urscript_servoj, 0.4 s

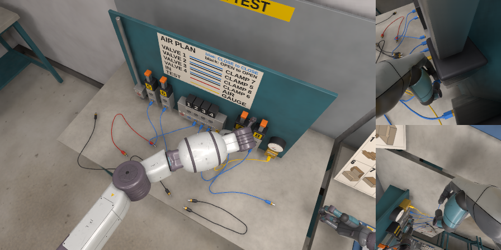R joints 90 55 -47 60 117 -87 99, 846 -441 953, 19 98 -3, 0 -3 -100, 8, tips 24 38 133, 26 79 136, 9 54 93. L joints 111 6 -78 51 53 -96 141, 974 -20 870, 27 -33 -91, 2 -94 34, 0, tips 22 -46 133, 27 -72 136, 8 -56 78. Torso joints 379. Base. Camera 469 -84 1949, 40 25 -88, 49 -87 -3
servoj([1.5723, 0.9666, -0.8132, 1.0403, 2.0444, -1.5234, 1.7236]) # right
rq_move(237) # right
set_thumb([0.024, 0.038, 0.133]) # right
set_index([0.026, 0.079, 0.136]) # right
set_middle([0.009, 0.054, 0.093]) # right
servoj([1.9303, 0.0967, -1.3560, 0.8888, 0.9320, -1.6668, 2.4612]) # left
rq_move(255) # left
set_thumb([0.022, -0.046, 0.133]) # left
set_index([0.027, -0.072, 0.136]) # left
set_middle([0.008, -0.056, 0.078]) # left
set_torso([0.379])
set_base([0.000, 0.000, 0.0000])

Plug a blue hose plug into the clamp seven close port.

servoj([1.5752, 0.9609, -0.8151, 1.0304, 2.0420, -1.5261, 1.7204]) # right
rq_move(236) # right
set_thumb([0.023, 0.037, 0.133]) # right
set_index([0.027, 0.079, 0.136]) # right
set_middle([0.009, 0.054, 0.092]) # right
servoj([1.9365, 0.0727, -1.3547, 0.8277, 0.9279, -1.6476, 2.4329]) # left
rq_move(254) # left
set_thumb([0.027, -0.064, 0.123]) # left
set_index([0.030, -0.054, 0.124]) # left
set_base([0.000, 0.000, 0.0003])
